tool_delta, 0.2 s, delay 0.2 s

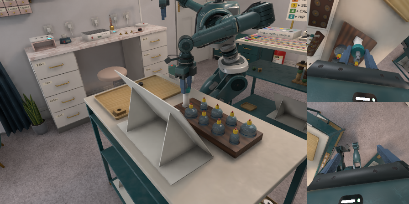R 61 221 1644, 0 100 0, 16 0 99, 110. L 114 433 849, 0 100 0, 62 0 79, 38. Base. Camera 558, -4 50 87, 100 9 0

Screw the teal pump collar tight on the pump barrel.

L500500501500500508487 B500500500
